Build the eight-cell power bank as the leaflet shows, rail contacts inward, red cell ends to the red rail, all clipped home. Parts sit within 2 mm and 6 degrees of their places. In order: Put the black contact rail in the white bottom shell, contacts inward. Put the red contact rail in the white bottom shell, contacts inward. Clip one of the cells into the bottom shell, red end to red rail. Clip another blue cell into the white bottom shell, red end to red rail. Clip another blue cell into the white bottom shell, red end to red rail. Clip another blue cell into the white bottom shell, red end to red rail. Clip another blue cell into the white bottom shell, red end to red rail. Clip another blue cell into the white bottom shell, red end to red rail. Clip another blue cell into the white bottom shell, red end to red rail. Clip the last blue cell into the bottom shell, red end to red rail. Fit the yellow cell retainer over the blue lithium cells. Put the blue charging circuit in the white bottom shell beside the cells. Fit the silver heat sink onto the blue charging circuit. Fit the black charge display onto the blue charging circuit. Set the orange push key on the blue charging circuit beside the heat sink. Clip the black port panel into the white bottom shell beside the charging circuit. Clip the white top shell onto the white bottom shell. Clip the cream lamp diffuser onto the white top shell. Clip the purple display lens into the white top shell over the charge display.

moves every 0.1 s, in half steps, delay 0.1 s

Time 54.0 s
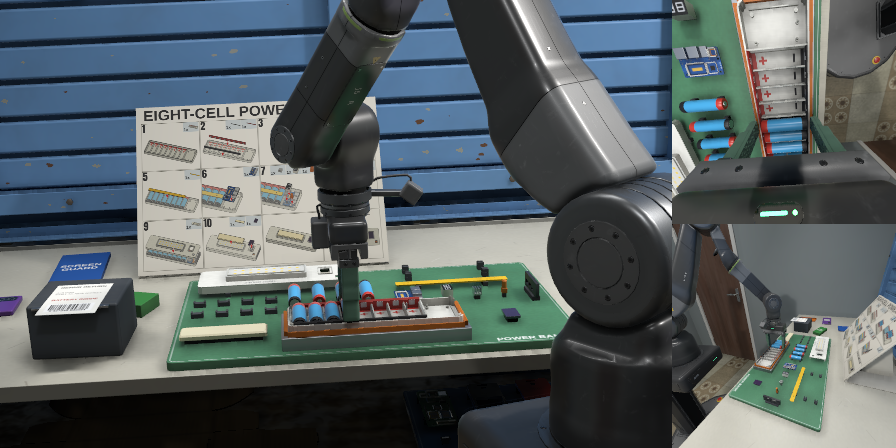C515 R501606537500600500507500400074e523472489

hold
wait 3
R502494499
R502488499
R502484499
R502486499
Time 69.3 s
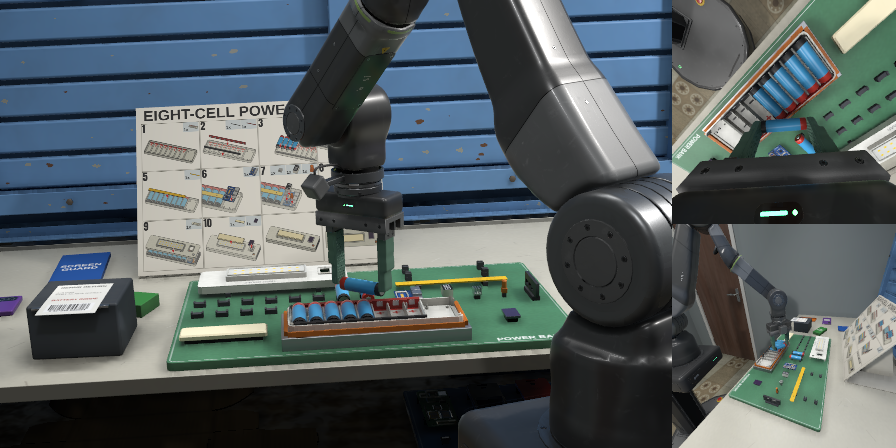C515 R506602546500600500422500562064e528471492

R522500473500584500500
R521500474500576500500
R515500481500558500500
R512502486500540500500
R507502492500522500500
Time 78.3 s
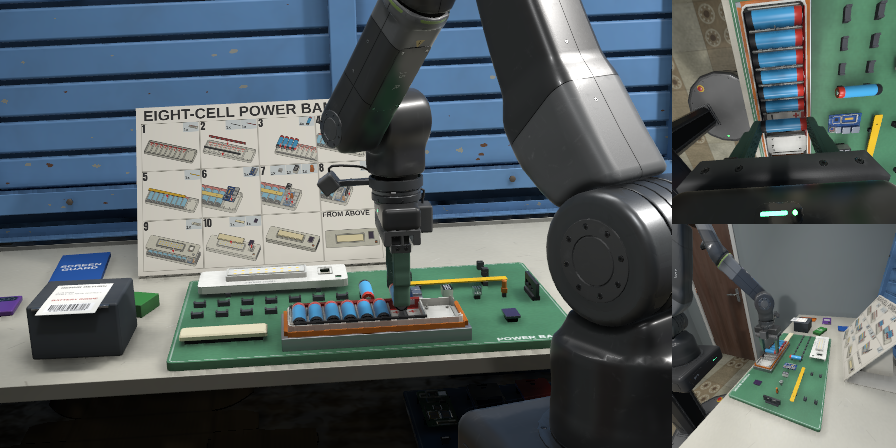C515 R517603539500600500493500600064e533468489

R500512497
R500512497
R502510499
hold
R502500499500500500510
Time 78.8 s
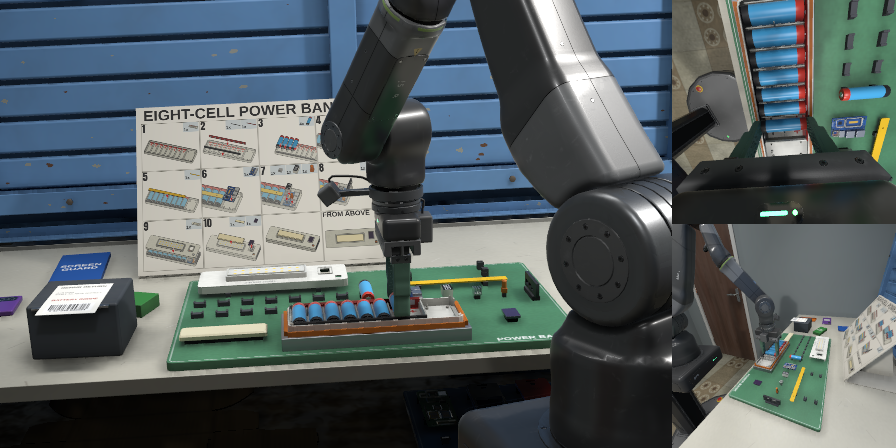C515 R517606539500600500493500600064e531469491

R502500499500500500506
hold
hold
hold
hold
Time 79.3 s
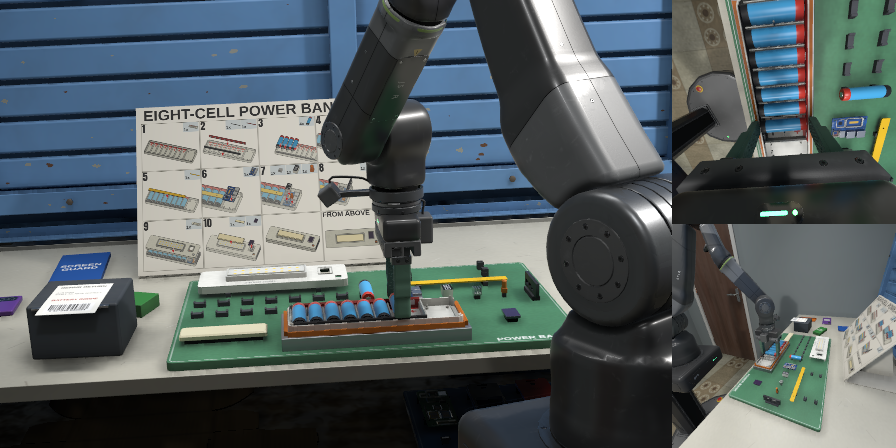C515 R517607539500600500493500600070e531469492

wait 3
R500492500
R500486500
R500486497
R502488496
R503492498
R502496499
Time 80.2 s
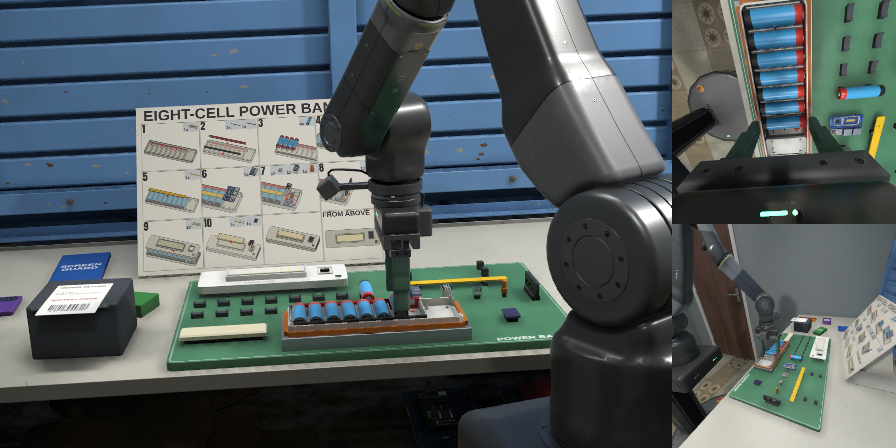C515 R517604539500600500493500600070e532468490

hold
R502498499500500500474
hold
hold
hold
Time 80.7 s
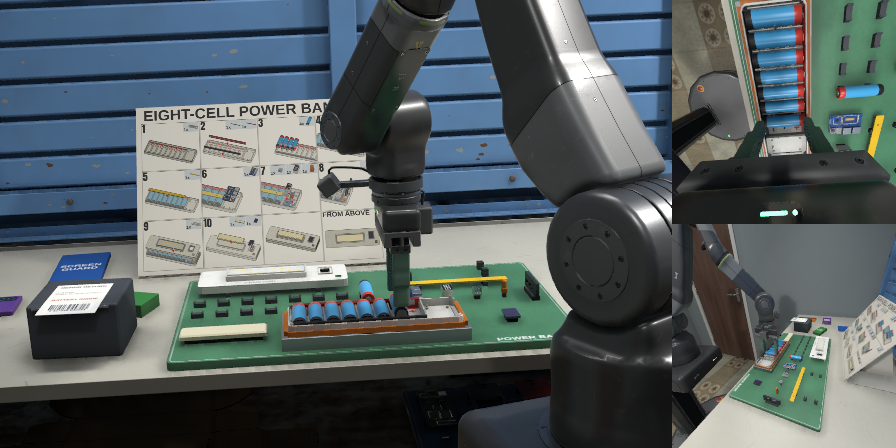C515 R517603539500600500493500600045e533468490

hold
hold
R502506499
R502512499
R502512499
R502514499
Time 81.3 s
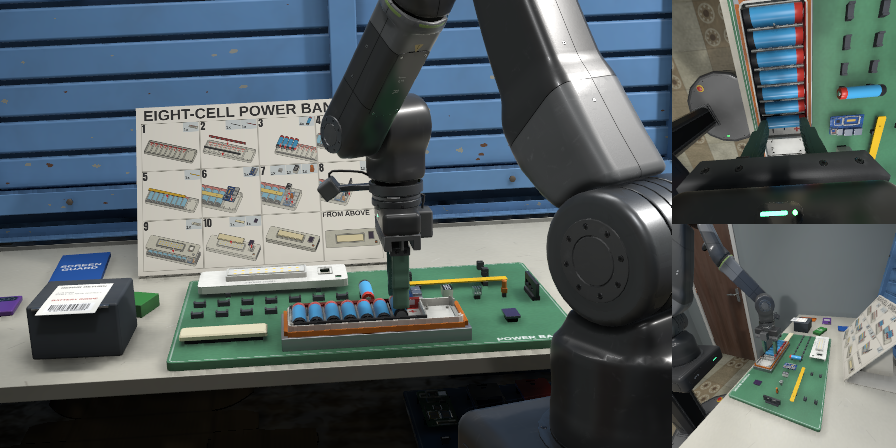C515 R517605539500600500493500600044e532468490

R502516499
R502512499
R502512499
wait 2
R500496500
R498480507500500500529
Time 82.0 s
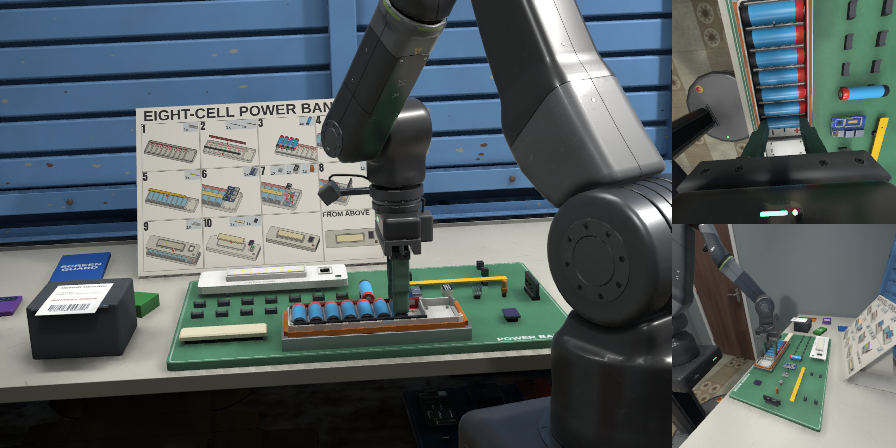C515 R517606539500600500493500600044e531469491

R488474534
R478478564
R470490586
R467498593
R471508587
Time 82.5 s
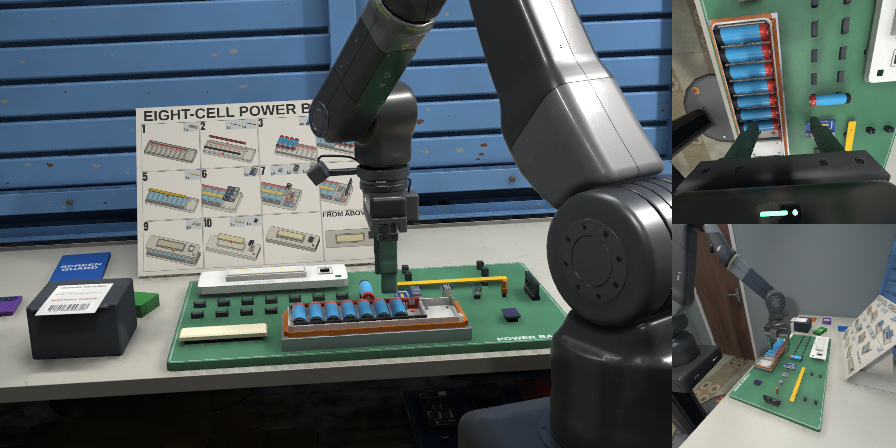C515 R512602554500600500493500600073e530474498

R476516574
R485526544
R495532516
R498520501
R502506499
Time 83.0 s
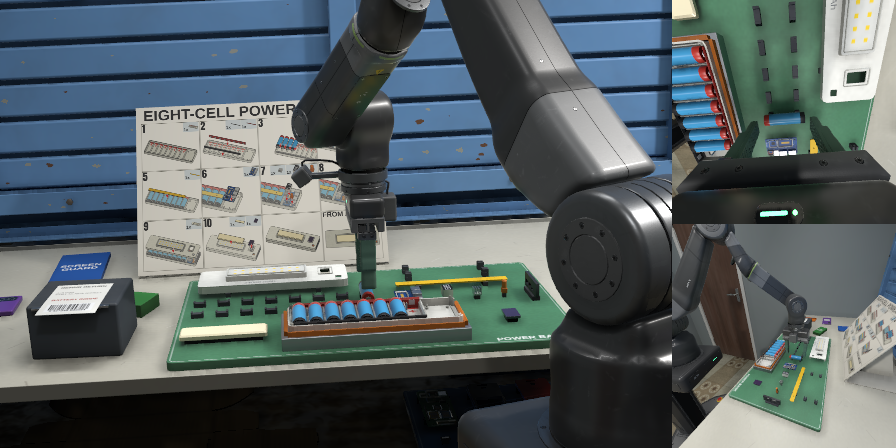C515 R507607568500600499493501600073e526482507

hold
hold
R500502497
R502506499
R502512499
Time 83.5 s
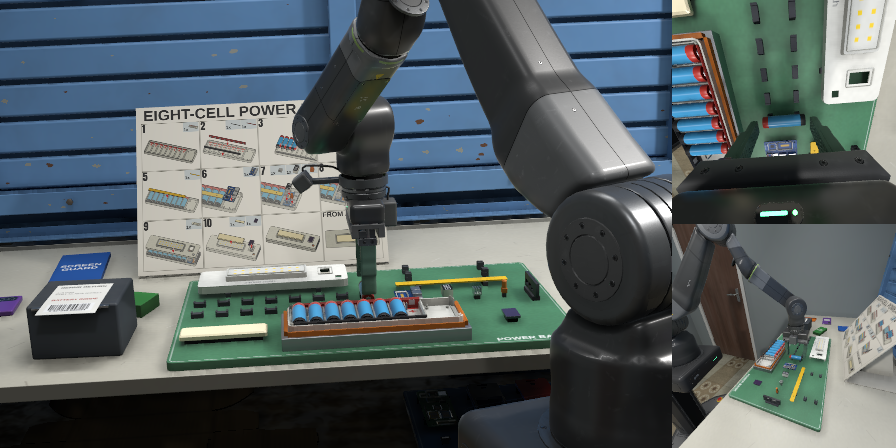C515 R507609568500600500493500600073e526482507

R502514499
hold
hold
R502498499500500500478
hold
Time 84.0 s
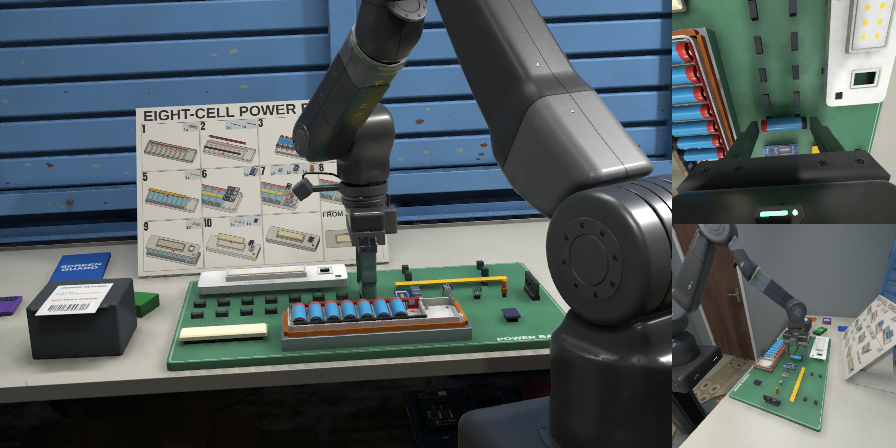C515 R507611568500600500493500600073e525484509

hold
hold
hold
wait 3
R502484496500492500500
R504468492500480500500
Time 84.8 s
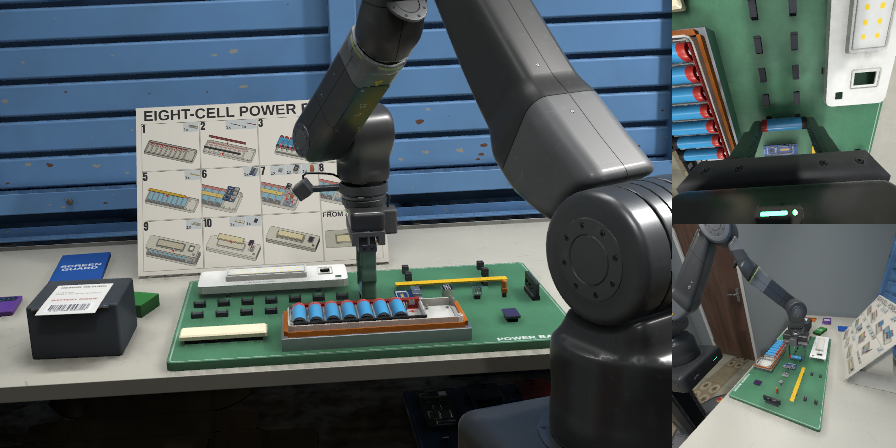C515 R507611568500600500492500600064e525484509

R508464484500456500500
R512470476500432500500
R515478474500420500500
R517484472500416500500
R518488471500416500500
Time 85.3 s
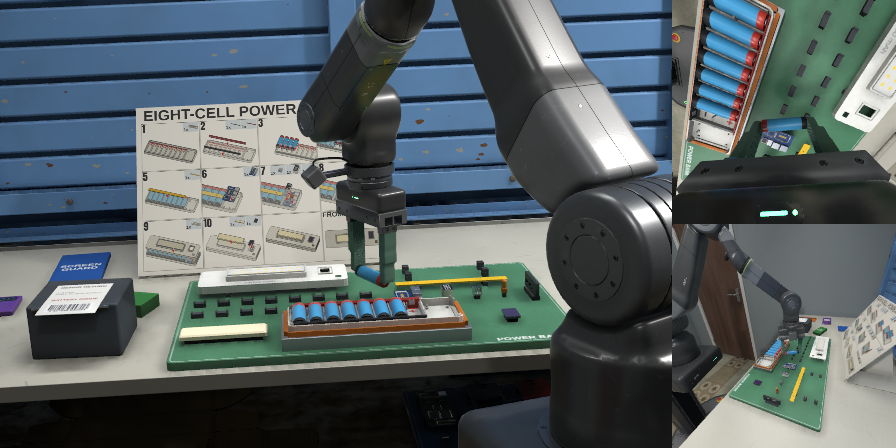C515 R510603563500600500440500580064e528478503

R517490470500414500500
R515494471500414500500
R515496471500414500500
R517498472499414498500
R517498472500414500500
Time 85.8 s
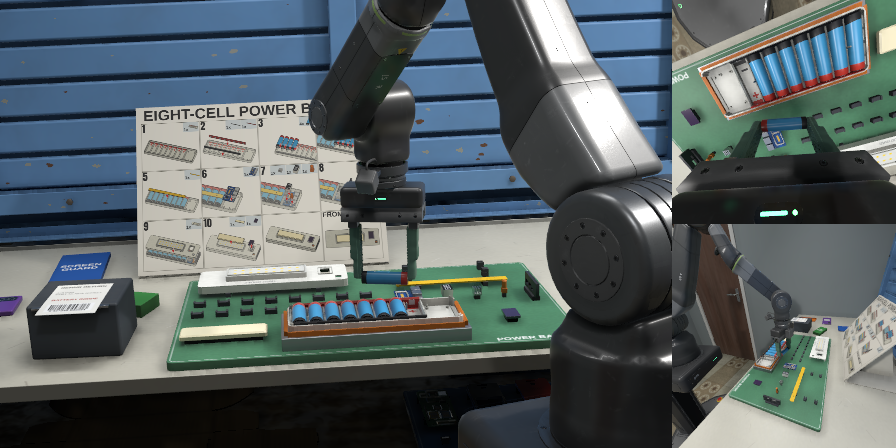C515 R514602555500600500400500509064e531473498

R515498471500414500500
R515498471500414500500
R515498471500414500500
R515498471500414500500
R515500471500414500500
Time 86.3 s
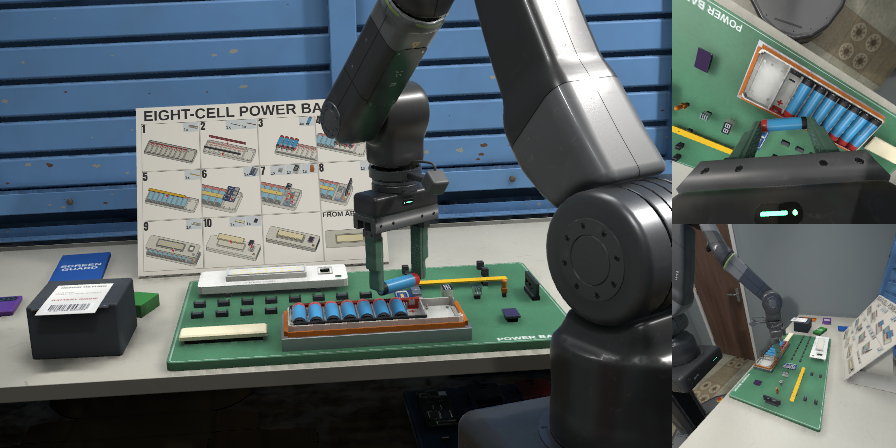C515 R518602547500600500426500433064e533470493

R517500472500416500500
R517500472500418500500
R515500474500424500500
R510502480500440500500
R508502487500460500500
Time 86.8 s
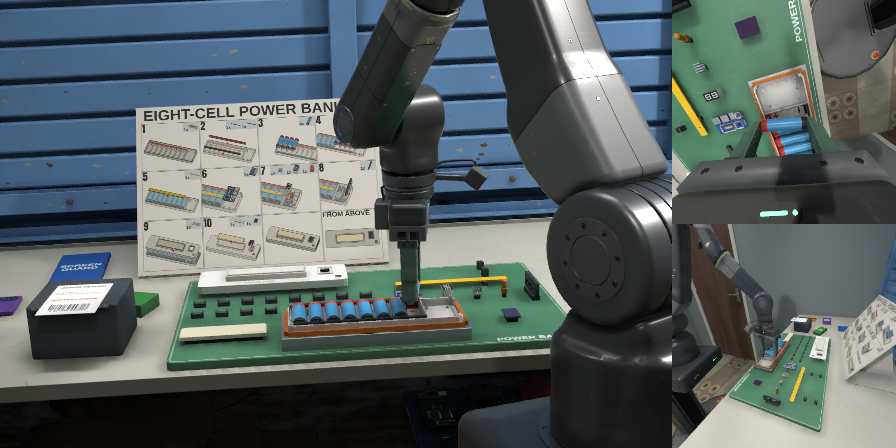C515 R522602540500600500493500400064e535467490

R504500492500480500500
hold
hold
R502500499
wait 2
R502500499
R502504499500498500500
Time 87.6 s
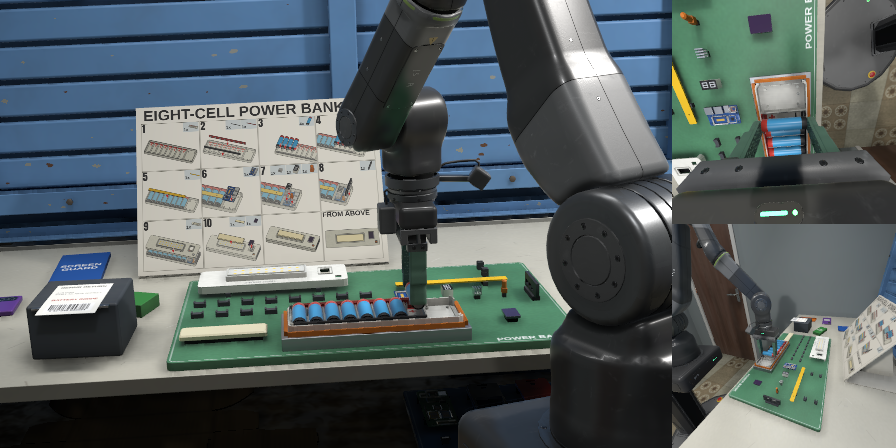C515 R523603539500600500507500400064e536467489

R500510500
R499512498
R500512497
R502510499
R502506499
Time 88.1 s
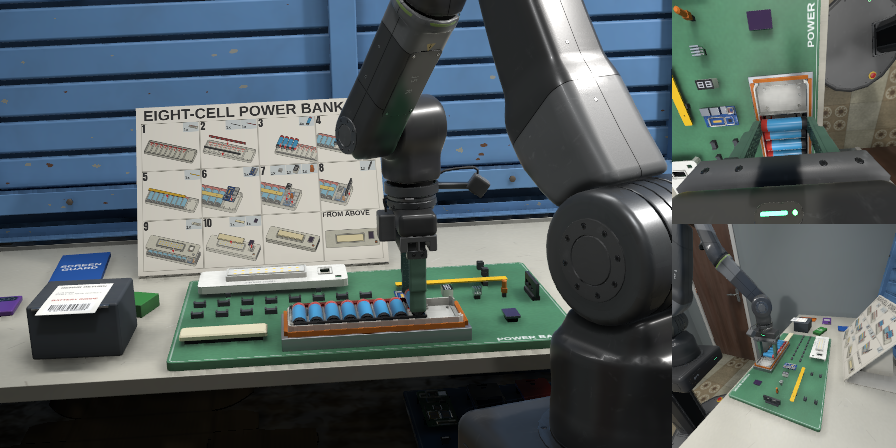C515 R522606539500600500508500400064e534468491

R502502499500500500510
R502500499500500500506
hold
hold
hold
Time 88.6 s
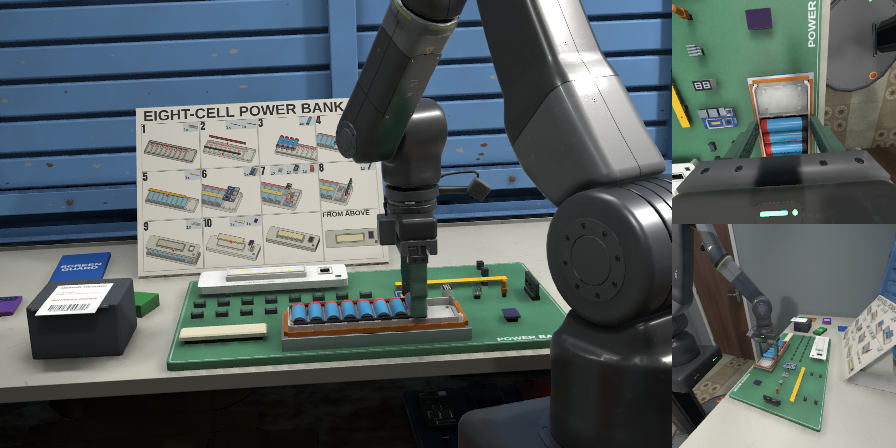C515 R523607539500600500508500400074e534469492

hold
hold
hold
R502492499
R502488499
R502486499
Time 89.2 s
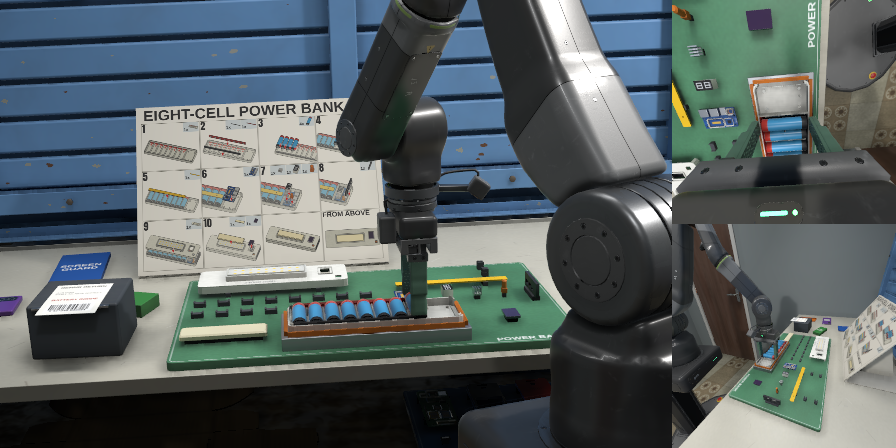C515 R523606539500600500508500400070e534469492

R502486499
hold
hold
R500498497500500500474
hold
hold
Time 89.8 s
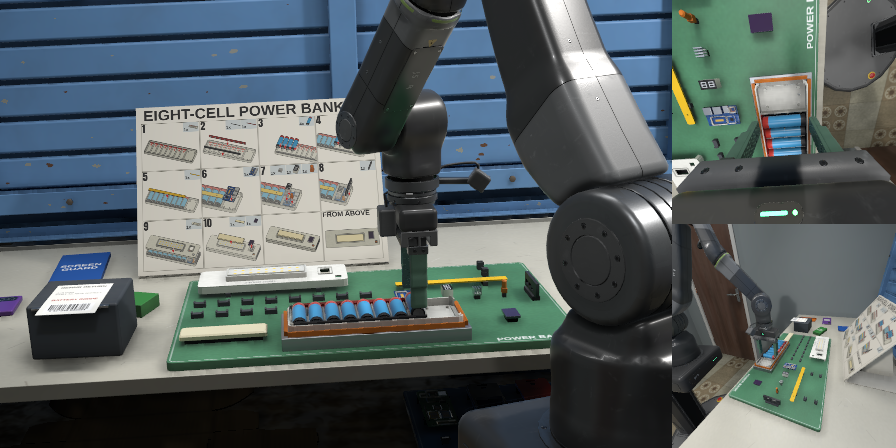C515 R523604539500600500508500400070e535467490

R502500499
hold
hold
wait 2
R502504499
R502510499
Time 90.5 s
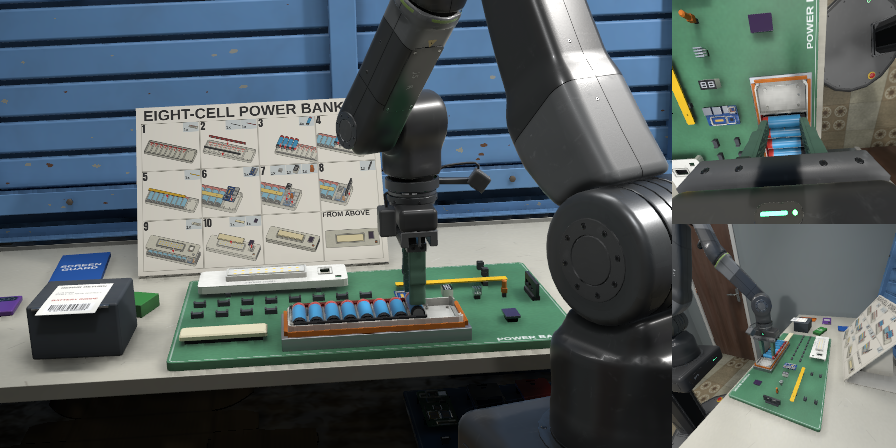C515 R523604539500600500508500400044e535467490

R502512499
R502514499
R502516499
R499514498
hold
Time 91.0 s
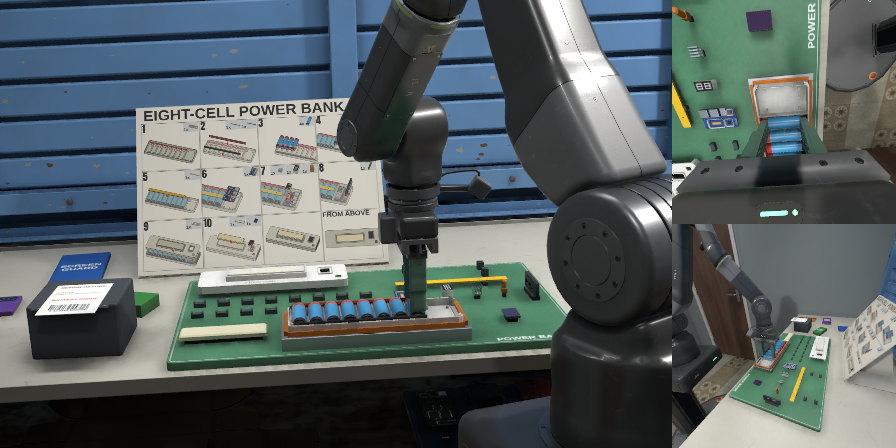C515 R523606539500600500508500400044e534469492

hold
R501494502
R504478509500502500479
R515474539
R529482571
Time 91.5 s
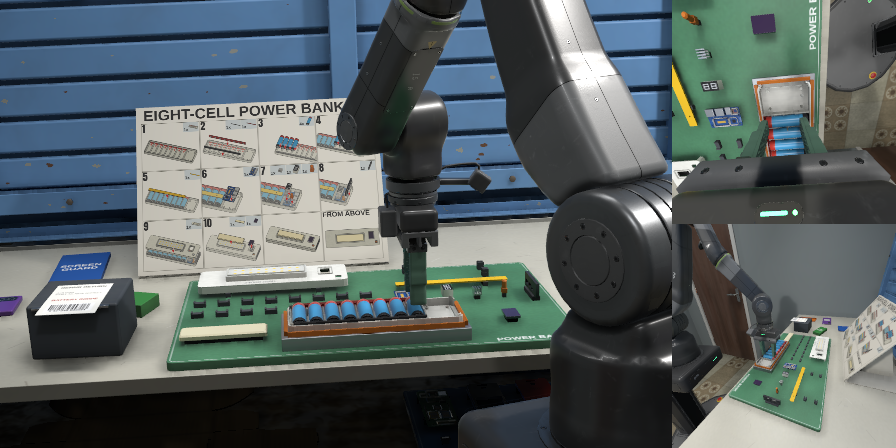C515 R524603543500600500507500400044e536468492

R536492593
R539496601
R540498603
R541500600
R537506592
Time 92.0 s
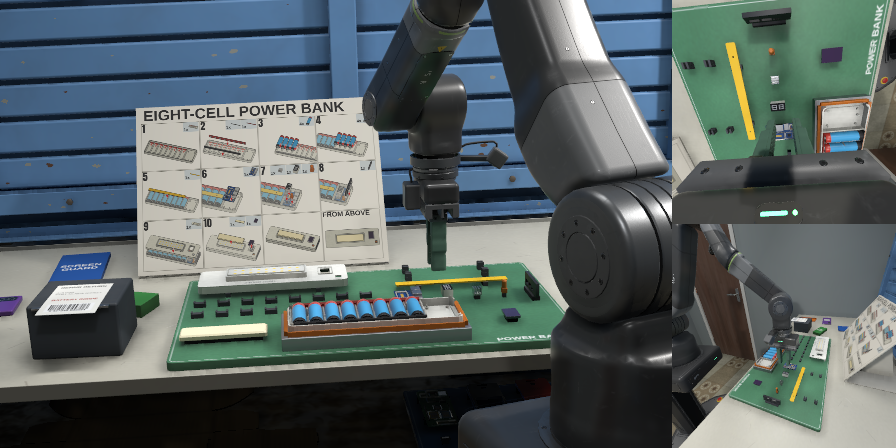C515 R534602568500600500507500400023e540474504

R532516581
R519528551
R507536520
R502522503
R502506499
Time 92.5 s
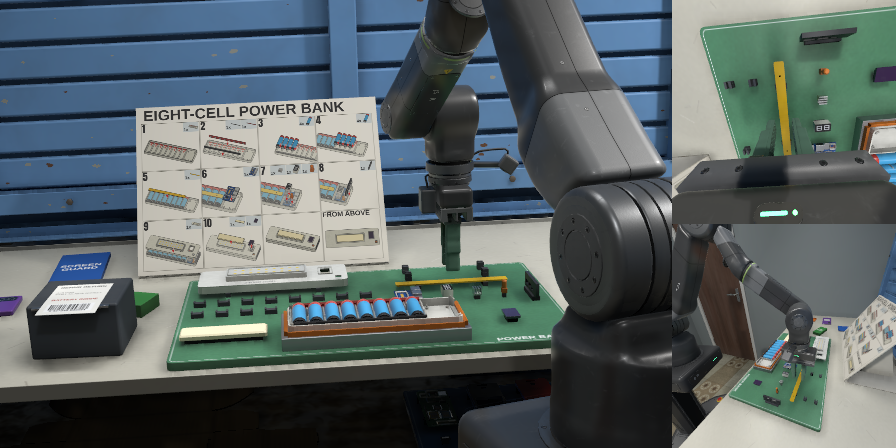C515 R540609583500600500507500400023e543484517

hold
hold
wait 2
R498498497
hold
hold
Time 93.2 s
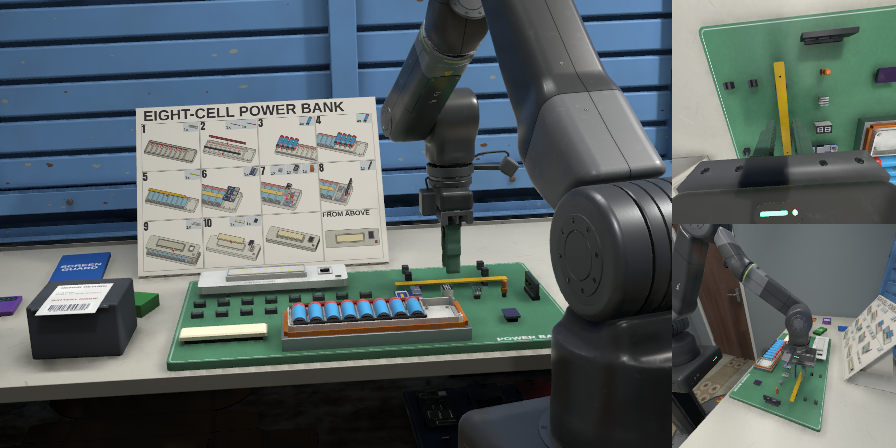C515 R540609583500600500507500400023e543484517

hold
R502508499
R503518498
R503524498
R500520497
